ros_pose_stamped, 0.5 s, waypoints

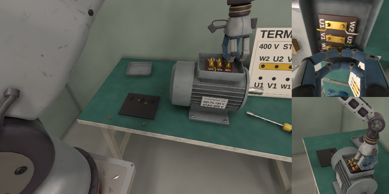R 787 -374 228, -15 -14 -98, 98 11 -16, 5, tips 18 -11 131, 18 10 130, -18 6 130, -18 -6 130. Base. Camera 225 -215 535, 70 23 -68, 25 -96 -7
pose: {position: {x: 0.7867, y: -0.3736, z: 0.2279}, orientation: {x: -0.657, y: -0.747, z: 0.103, w: 0.009}}
gripper: {position: 0.0045}
thumb: {thumb_x: 0.0185, thumb_y: -0.0108, thumb_z: 0.1309}
index: {index_x: 0.0184, index_y: 0.0097, index_z: 0.1302}
middle: {middle_x: -0.0184, middle_y: 0.0061, middle_z: 0.1298}
ring: {ring_x: -0.0184, ring_y: -0.0062, ring_z: 0.1296}
base: {forward: 0.0000, left: 0.0000, turn_left: 0.000}

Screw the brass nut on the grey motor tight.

pose: {position: {x: 0.7792, y: -0.3729, z: 0.2264}, orientation: {x: -0.783, y: -0.613, z: 0.101, w: 0.028}}
gripper: {position: 0.0000}
thumb: {thumb_x: 0.0185, thumb_y: -0.0076, thumb_z: 0.1287}
index: {index_x: 0.0184, index_y: 0.0046, index_z: 0.1283}
middle: {middle_x: -0.0184, middle_y: 0.0029, middle_z: 0.1273}
ring: {ring_x: -0.0184, ring_y: -0.0031, ring_z: 0.1272}
base: {forward: -0.0002, left: 0.0000, turn_left: 0.000}
